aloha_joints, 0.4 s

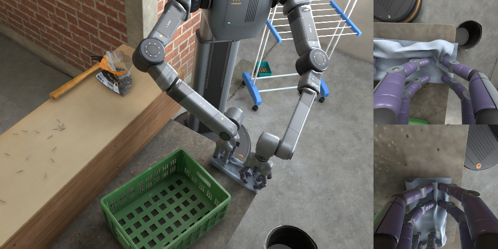R joints 76 42 -110 91 -102 61 99, 527 -129 17, 0 0 -100, -71 71 0, 7, tips 22 -14 174, 22 12 174, -22 12 175, -22 -13 174. L joints 61 8 -80 46 -115 75 84, 671 -37 19, 0 0 -100, 71 71 0, 26, tips 23 22 176, 22 -23 176, -22 -22 176, -22 23 176. Torso joints 762. Camera 1405 -593 1354, -62 19 -76, 22 97 7
[1.072, 0.131, -1.392, 0.799, -2.003, 1.304, 1.464, 0.17, 0.023, 0.022, 0.176, 0.022, -0.023, 0.176, -0.022, -0.022, 0.176, -0.022, 0.023, 0.176, 1.328, 0.736, -1.926, 1.587, -1.784, 1.060, 1.726, 0.05, 0.022, -0.014, 0.174, 0.022, 0.012, 0.174, -0.022, 0.012, 0.175, -0.022, -0.013, 0.174, 0.762]

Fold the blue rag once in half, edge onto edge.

[1.103, 0.170, -1.385, 0.880, -1.988, 1.356, 1.496, 0.16, 0.022, 0.022, 0.177, 0.022, -0.022, 0.176, -0.022, -0.022, 0.176, -0.022, 0.022, 0.176, 1.367, 0.772, -1.907, 1.646, -1.768, 1.105, 1.730, 0.11, 0.022, -0.019, 0.177, 0.022, 0.020, 0.176, -0.022, 0.020, 0.176, -0.022, -0.020, 0.176, 0.762]
